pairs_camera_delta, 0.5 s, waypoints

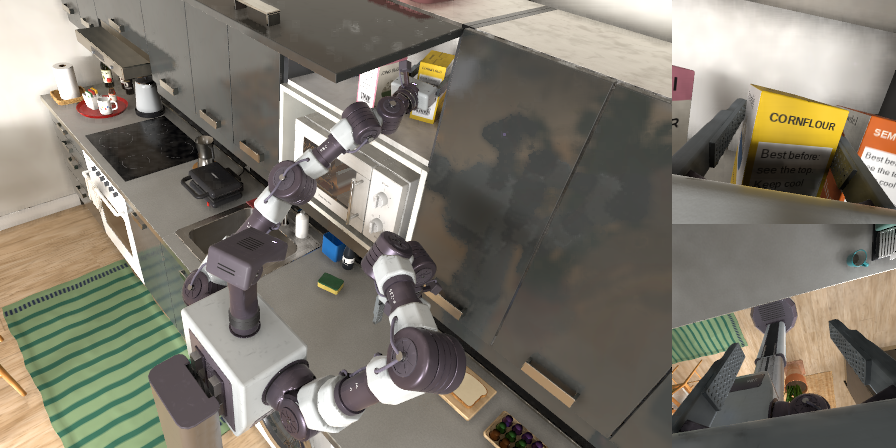R 137 256 1108, -9 77 63, 66 52 -55, 104. L 271 -412 1277, 63 -64 44, 77 45 -45, 86. Camera 1459, 9 -77 -63

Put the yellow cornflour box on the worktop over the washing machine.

R: position x=-2 y=-3 z=+2 rotation rx=-0.1 ry=+0.0 rz=-0.1 | L: position x=-5 y=-3 z=+4 rotation rx=+0.0 ry=+0.0 rz=+0.3 grip=-30
